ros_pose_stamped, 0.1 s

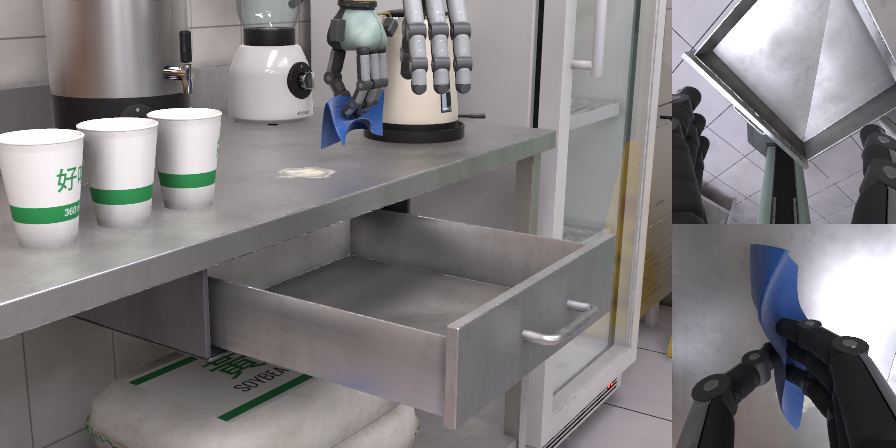R 566 -378 905, 4 -4 -100, -71 71 -5, 3, tips 0 -11 146, 23 3 146, 0 9 148, -23 5 147. L 558 50 995, 0 0 -100, 0 -100 0, 126, tips 0 76 145, 23 -74 147, 0 -74 147, -23 -74 147. Camera 801 1039 1090, -14 -96 -25, -99 15 0
right_pose: {position: {x: 0.5656, y: -0.3784, z: 0.9046}, orientation: {x: -0.383, y: 0.923, z: -0.025, w: 0.011}}
right_gripper: {position: 0.0026}
right_thumb: {thumb_x: 0.0000, thumb_y: -0.0108, thumb_z: 0.1462}
right_index: {index_x: 0.0230, index_y: 0.0029, index_z: 0.1463}
right_middle: {middle_x: 0.0000, middle_y: 0.0094, middle_z: 0.1484}
right_ring: {ring_x: -0.0230, ring_y: 0.0048, ring_z: 0.1472}
left_pose: {position: {x: 0.5581, y: 0.0496, z: 0.9948}, orientation: {x: -1.000, y: 0.000, z: 0.001, w: 0.001}}
left_gripper: {position: 0.1261}
left_thumb: {thumb_x: 0.0000, thumb_y: 0.0757, thumb_z: 0.1449}
left_index: {index_x: 0.0230, index_y: -0.0740, index_z: 0.1466}
left_middle: {middle_x: 0.0000, middle_y: -0.0740, middle_z: 0.1466}
left_ring: {ring_x: -0.0230, ring_y: -0.0740, ring_z: 0.1466}

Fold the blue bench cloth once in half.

right_pose: {position: {x: 0.5628, y: -0.3753, z: 0.8957}, orientation: {x: -0.381, y: 0.919, z: -0.092, w: 0.037}}
right_gripper: {position: 0.0000}
right_thumb: {thumb_x: 0.0000, thumb_y: 0.0035, thumb_z: 0.1402}
right_index: {index_x: 0.0230, index_y: -0.0012, index_z: 0.1443}
right_middle: {middle_x: 0.0000, middle_y: -0.0010, middle_z: 0.1444}
right_ring: {ring_x: -0.0230, ring_y: -0.0011, ring_z: 0.1446}
left_pose: {position: {x: 0.5575, y: 0.0499, z: 0.9951}, orientation: {x: -1.000, y: 0.000, z: 0.001, w: 0.000}}
